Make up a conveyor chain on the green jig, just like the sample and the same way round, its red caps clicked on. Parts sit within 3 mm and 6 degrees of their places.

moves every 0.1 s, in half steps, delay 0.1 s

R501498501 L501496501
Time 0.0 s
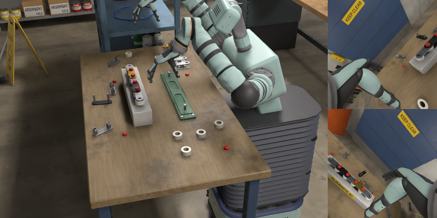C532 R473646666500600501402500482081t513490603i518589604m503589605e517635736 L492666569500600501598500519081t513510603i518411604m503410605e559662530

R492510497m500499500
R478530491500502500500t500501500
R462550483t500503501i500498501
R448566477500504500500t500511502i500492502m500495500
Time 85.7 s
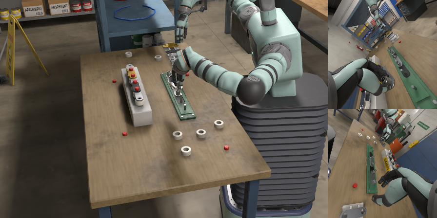C532 R514688714500600501452500412031t513518604i520561605m505561605e576649786 L505697611496599511536512407010t513477604i521453606m505455605e563660530

L522540506501518499500
L515536505500510500500
L511530503500506500500
L507522502
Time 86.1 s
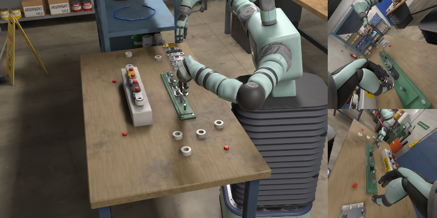C532 R514688714500600501452501412031t513518604i520561605m505561605e576649786 L510706613498599512523512403010t513476604i521453606m505455605e563665530

L504514499
hold
L501498499
hold
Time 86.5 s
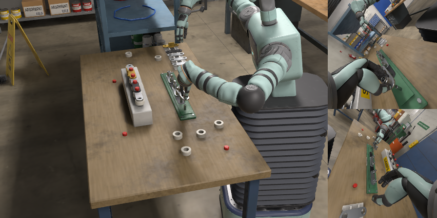C532 R514688714500600501452501412031t513518604i520561605m505561605e576649786 L511710613498599512521512403010t513476604i521453606m505455605e563667530

hold
hold
hold
L501496501
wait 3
L500504506497512503500
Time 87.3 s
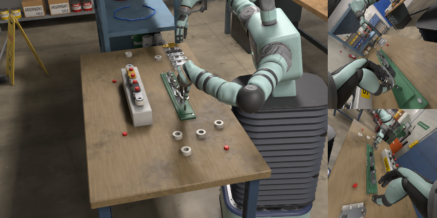C532 R514688714500600501452501412031t513518604i520561605m505561605e576649786 L511710613498599512521512403010t513476604i521453606m505455605e563667530

L497512508494522503500
L497510506494516503500i497511496
L501502501
L506500500
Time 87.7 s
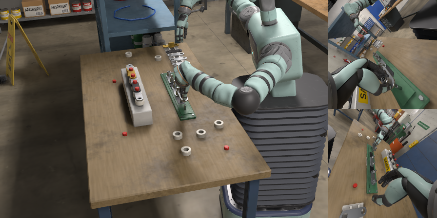C532 R514688714500600501452501412031t513518604i520561605m505561605e576649786 L510713614498600509511509401010t513476604i521453606m505455605e559669532

hold
L503498497
hold
L501500499
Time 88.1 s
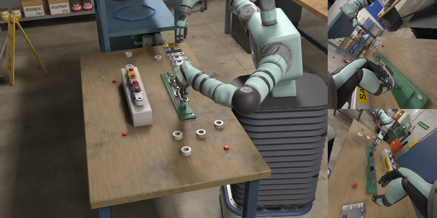C532 R514688714500600501452500412031t513518604i520561605m505561605e576649786 L510713614498600509510509401010t513476604i521453606m505455605e560670532

hold
L503498500
L503500500
L503510500
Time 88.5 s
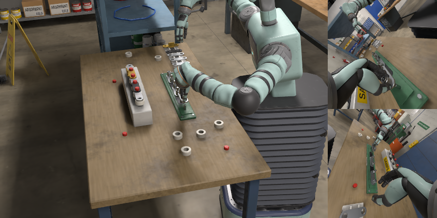C532 R514688714500600501452501412031t513518604i520561605m505561605e576649786 L510714614498600509510509401010t513476604i521453606m505455605e560670532

L500516500
L500510500
hold
L503496500
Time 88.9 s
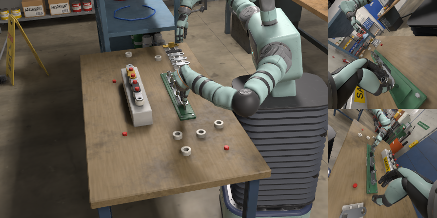C532 R514688714500600501452501412031t513518604i520561605m505561605e576649786 L510717614498600509510509401010t513477604i521453606m505455605e559671532

L503496500
Li496512495
L503498497504498499500
L502500496509498497500
L503502497
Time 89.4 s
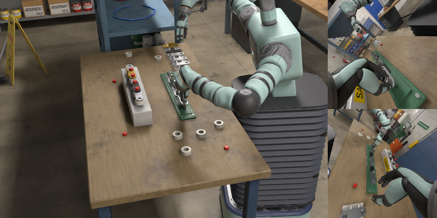C532 R514688714500600501452501412031t513518604i520561605m505561605e576649786 L510717614498599510511510401010t513477604i520453606m505455605e560672532

L503504500501500499500
L503502500501500499500
L503500500
L503500500
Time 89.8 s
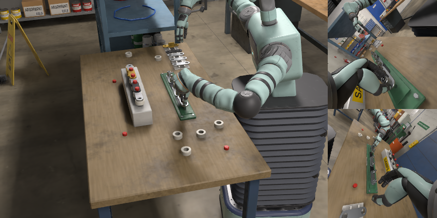C532 R514688714500600501452501412031t513518604i520561605m505561605e576649786 L510718614500599513511513402010t513477604i520453606m505455605e561673532

L503502500
L501504499
L501506499
L503506500
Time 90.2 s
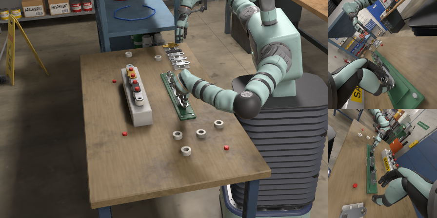C532 R514688714500600501452501412031t513518604i520561605m505561605e576649786 L510719614500599513511513402010t513477604i519453606m505455605e561674532

L503508500
L503508500
L503506500
L503506500
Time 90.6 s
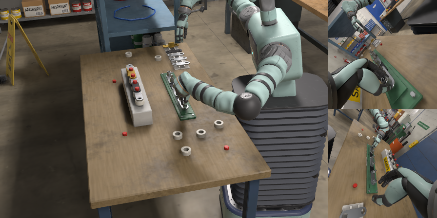C532 R514688714500600501452501412031t513518604i520561605m505561605e576649786 L510722614500599513511513402010t513477604i519453606m505455605e561675532

L504508499
hold
L503500500
hold
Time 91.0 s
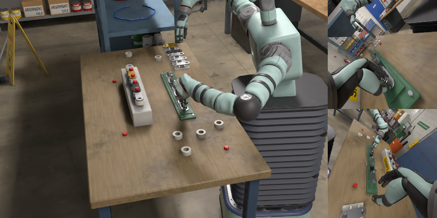C532 R514688714500600501452501412031t513518604i520561605m505561605e576649786 L510724614500599513511513402010t512477604i519453606m505455605e561676532

hold
Lt502487496i499509496m500506497
Lt501494499i499504499m500502499
Lt500501500i500499500m500499500
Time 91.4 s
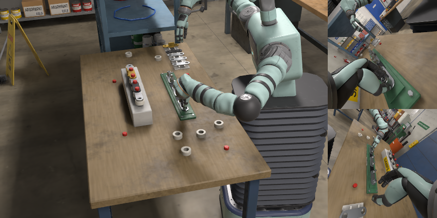C532 R514688714500600501452501412031t513518604i520561605m505561605e576649786 L510724614500599513511513402010t512477604i520453606m506455605e561676532

Lt500501500
Lt500501500i500498500m500498500
L501496499t500502500i499498500m500498500
Lt500504500i499495500m500495500
Lt500509500i500488500m500485500
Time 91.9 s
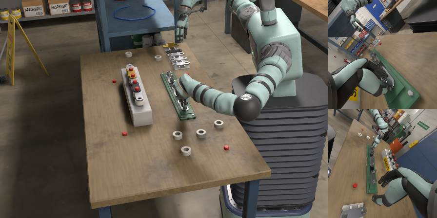C532 R514688714500600501452501412031t513518604i520561605m505561605e576649786 L510724614500599513511513402016t512480604i519450606m506452606e561676532

Lt501506500m500487500
Lt501502500i501493499
Lt500497500
Lt500497500
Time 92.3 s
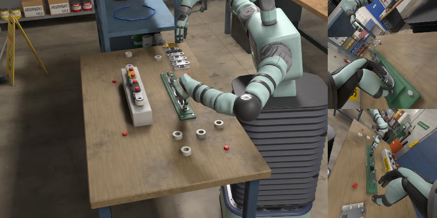C532 R514688714500600501452501412031t513518604i520561605m505561605e576649786 L510724614500599513511513402034t513485604i520439605m506439605e561676532

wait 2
L503496500
L501480501
L500458500
L500448500492500500500
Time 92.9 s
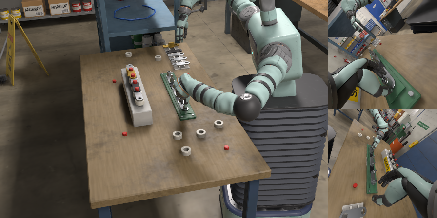C532 R514688714500600501452501412031t513518604i520561605m505561605e576649786 L510722614499599513511513402032t513483604i520439605m506438605e561675532

L501444501483500500500
L503452503483500500500
L503466503487500498500
L501482501493500498500
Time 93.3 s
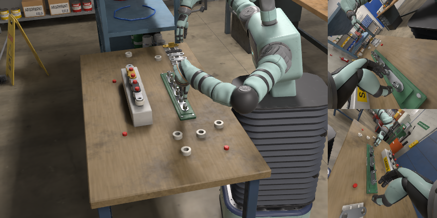C532 R514688714500600501452501412031t513518604i520561605m505561605e576649786 L510712614500600504512504401032t513483604i520439605m506438605e558668533

hold
hold
hold
B502502508
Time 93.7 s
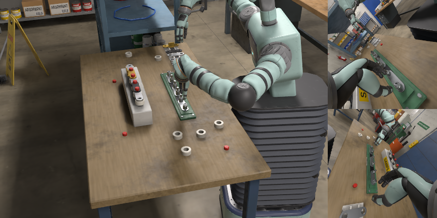C532 R514688714500600501452501412031t513518604i520561605m505561605e576649786 L510710614501600501512501401032t513483604i520439605m506438605e557667534

B505507524
B507511541
L499500490500500500500 B509514551
B510515553
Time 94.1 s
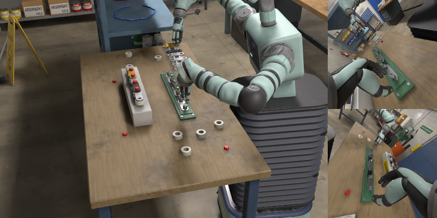C532 R507688702500600500461500408031t513518604i520561605m505561605e565649780 L512710601501600501520500402032t513483604i520439605m506438605e563667527

B508513546
B505509532
B503504514
hold
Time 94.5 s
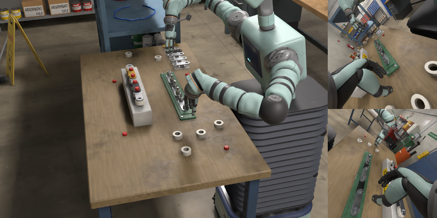C532 R499688681500600501472501404031t513518604i520561605m505561605e546649766 L516710583501600501532501405032t513483604i520439605m506438605e578666515

hold
hold
hold
hold
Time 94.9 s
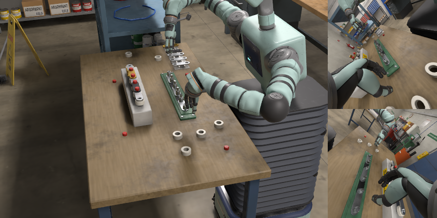C532 R499688683500600500472500404031t513518604i520561605m505561605e545649765 L516710584501600500532500405032t513483604i520439605m506438605e578667515

hold
hold
hold
hold
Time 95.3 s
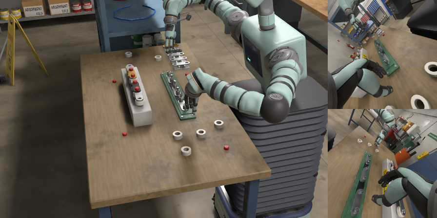C532 R499688682500600501472500404031t513518604i520561605m505561605e545649765 L516710584501600501532500405032t513483604i520439605m506438605e578667515

R498504524 L525504501500510500500t500502500i500497500m500498500
R494512549 L552512503500520500500t500503500m500497500
R491522572 L572520506500526500500t500506500i500494500m500494500
R488530583 L582526508500530500500t500503500i500498500m500498500
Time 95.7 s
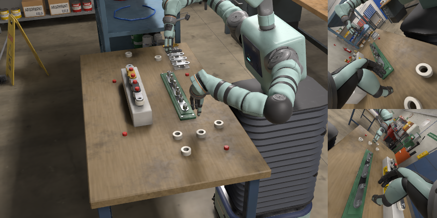C532 R498690690500600500472500404031t513518604i520561605m505561605e549648767 L523712584500600500522500403036t513485604i520436605m506436606e581667514

R489532579 L576528508501530499500t500507500i500494500m500494500
R491530563 L563526506500526497500t500502500i500498500m500498500
R495526541501500501500 L552524506500522497500t500506500i500494500m500494500
R497518523 L542520504501516499500t500502500i500498500m500499500
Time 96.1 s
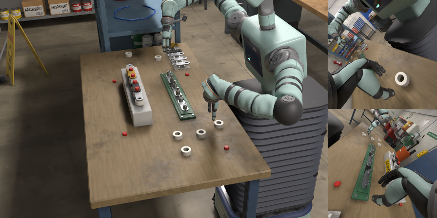C532 R495697705500600500472500404031t513518604i520561605m505561605e558644770 L539718586501600500502500400046t512490604i520432605m506431606e588667512

R501508510 L530516502500510500500t500504500i500496500m500496500
L517512500500506500500
L508506500
L504500499
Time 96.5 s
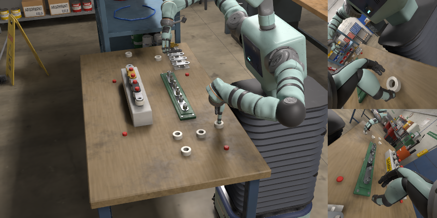C532 R494700707499600500472500404031t513518604i520561605m505561605e559644770 L544722587501600501495501400054t512494604i520427605m506427606e590669511

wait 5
L501498499
hold
hold
L503504497500502500500t500497500i500503500m500503500
L503512497t500496500i500502500m500502499
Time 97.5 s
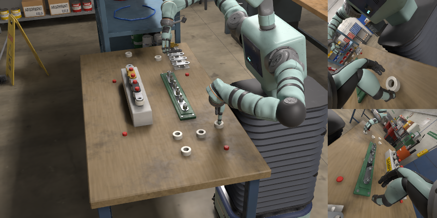C532 R494700707499600500472500404031t513518604i520561605m505561605e559644770 L544722587501600501495501400054t512494604i520427605m506427606e590669511

L501520499t501491500i500505500m500504499
L500526500t500499500i500501500m500501500
L500524500t500494500i500504500m500504500
L501516499t500502500i500500501m500501500
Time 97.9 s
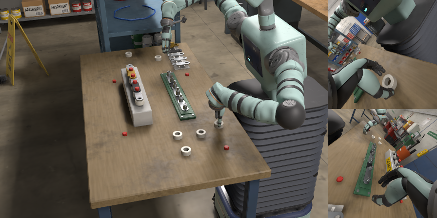C532 R494700707499600500472500404031t513518604i520561605m505561605e559644770 L544727586501600501494501400045t513488605i520431605m506430605e590672511

L501506499t500502500i500499500
Li500499500
L503498500
Lt500497500i500503500m500502500
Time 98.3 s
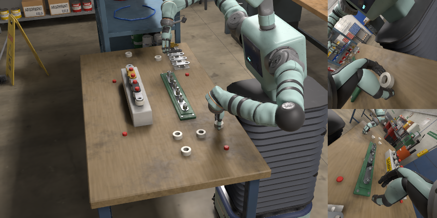C532 R494700707499600501472500404031t513518604i520561605m505561605e559644770 L544729586501600501494501400046t513490605i520431605m506431605e590673512

Lt500495500i500505500m500505500
Lt500495500i500505500
Lt500495500i500505500m500504500
Lt500496500i500505500m500504500
Lt500496500i500506500m500504500
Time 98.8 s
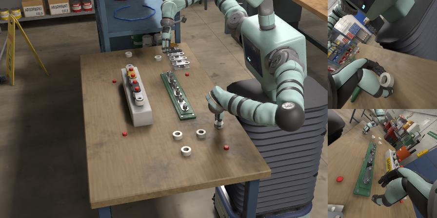C532 R494700707499600500472500404031t513518604i520561605m505561605e559644770 L544729586501600501494501400036t513485605i520436605m506436605e590673512

Lt500501500i500501500m500504501
Lt500499499i500502499m499500500
Lt501492498i499504499m500502499
Lt501484497i499507499m500504498
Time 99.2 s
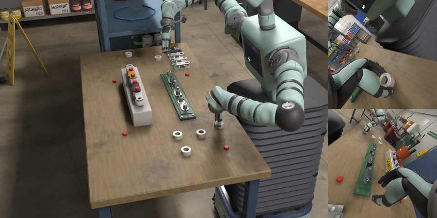C532 R494700707499600500472500404031t513518604i520561605m505561605e559644770 L544729586501600501494501400034t513485604i520439605m505439605e590673512

Lt501482497i499508499m500507498
L500494503i499509498
L495478513497502500500i499510498
L488462525497506500500
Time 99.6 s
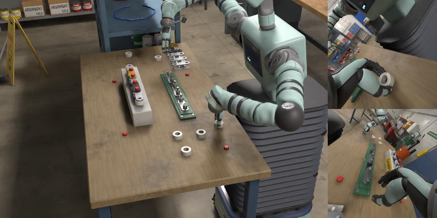C532 R494700707499600501472500404031t513518604i520561605m505561605e559644770 L543729587501600500494500400031t512482604i520439605m505439605e590673512

L474458552496510501500t502484496m500507498
L462460577496514501500
L455464586496516501500
L455470589496518501500
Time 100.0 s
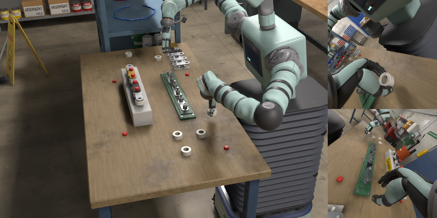C532 R494700707499600501472500404031t513518604i520561605m505561605e559644770 L536720599501600497485497401031t512482604i520439605m505439605e575675517

L453474591494518503500
L452474592494518503500
R503496500 L453476591496518504500
L453478591496518504500
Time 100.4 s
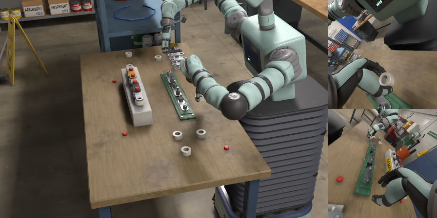C532 R494700707499600501472500404031t513518604i520561605m505561605e559644770 L525715619500600492471492405031t512482604i520439605m505439605e550675534

L453480591496516504500
L455482589497516503500
L459486582498516504500
L464488575497514506500
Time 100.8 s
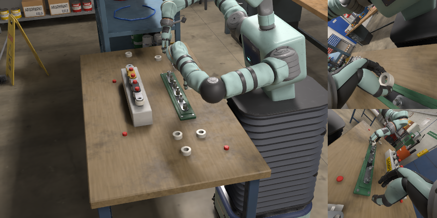C532 R494700707499600501472500404031t513518604i520561605m505561605e559644770 L514712639498599488459488410031t512482604i521439605m505439605e535672556

L468490566498514504500
L470490556498512504500
L473494547498510504500
L478498540498508504500
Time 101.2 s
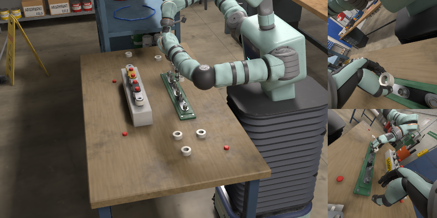C532 R494700707499600501472500404031t513518604i520561605m505561605e559644770 L506710653494599485450484415031t512482604i521439605m505439605e529669575

L483502532500506503500
L487504524501506501500
L491506514
L496506507
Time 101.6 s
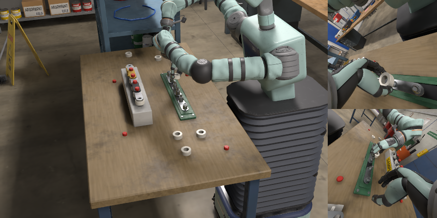C532 R494700707499600500472500404031t513518604i520561605m505561605e559644770 L502711660493599485446483418031t512482604i521439605m505439605e528669586

L500504503500500503500
hold
hold
L503496497501500501500
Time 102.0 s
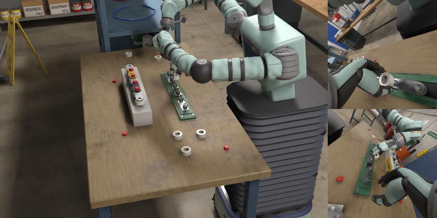C532 R494700707499600500472500404031t513518604i520561605m505561605e559644770 L502712661492598485446483418031t512482604i521439605m505439605e529669588

hold
hold
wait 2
L501500499
L501504499
